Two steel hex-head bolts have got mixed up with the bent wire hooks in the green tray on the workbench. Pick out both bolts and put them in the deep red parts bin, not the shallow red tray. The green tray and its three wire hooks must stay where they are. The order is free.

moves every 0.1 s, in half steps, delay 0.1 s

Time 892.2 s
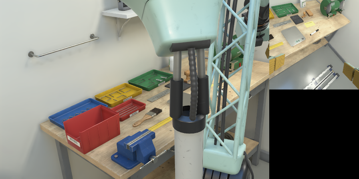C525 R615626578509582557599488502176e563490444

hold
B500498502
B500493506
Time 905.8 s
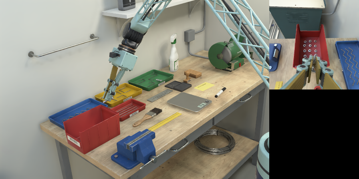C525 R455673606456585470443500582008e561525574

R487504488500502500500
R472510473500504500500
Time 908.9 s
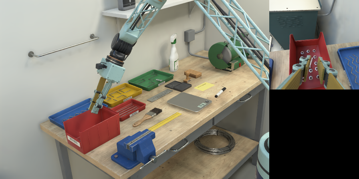C525 R441676594453585476454500589024e555525566

R557492596497522497500
R558500600499524498500
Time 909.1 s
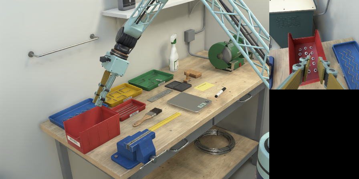C525 R447674604452585478460501592025e560524570

R558504600499526498500
R558506603500526497503
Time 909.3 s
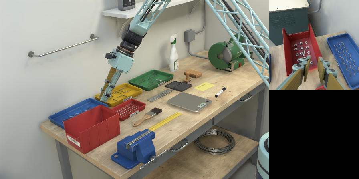C525 R453674614450585482468502595025e564524574

R559506602502526499500
R560504599502526499500
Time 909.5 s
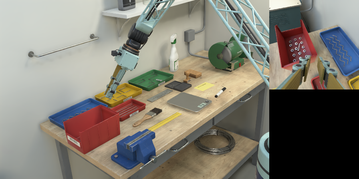C525 R459675624449585486477502597025e567523578

R560504599502526499500
R558506600503526497500
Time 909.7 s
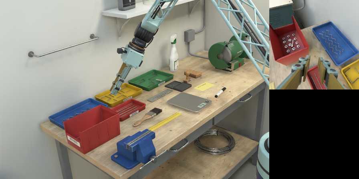C525 R465675635448585490486503599027e571523581

R558506600504526499500
R558504600504526499500
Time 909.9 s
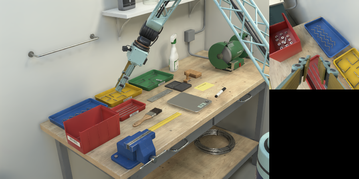C525 R471675645447585495495503600027e574524585

R558506600503526500500
R560504599503524500500
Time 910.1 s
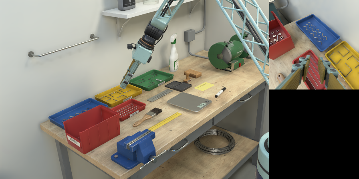C525 R477676655447585500504502600027e578524588

R558504600504524499500
R558504600504526499500
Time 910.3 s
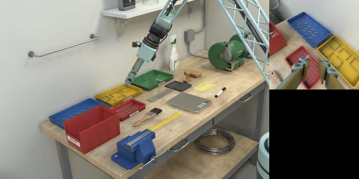C525 R484676665446584504512502599027e581525592

R557504599506526500500
R558506600506524500503
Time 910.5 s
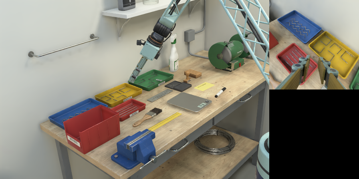C525 R490676675447584510520502598027e584526595

R558510600504524502500
R558514600504524502500
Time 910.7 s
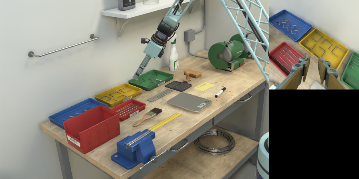C525 R496677686447584514528501596027e587528600

R558518600506524500500
R555524597506524500500
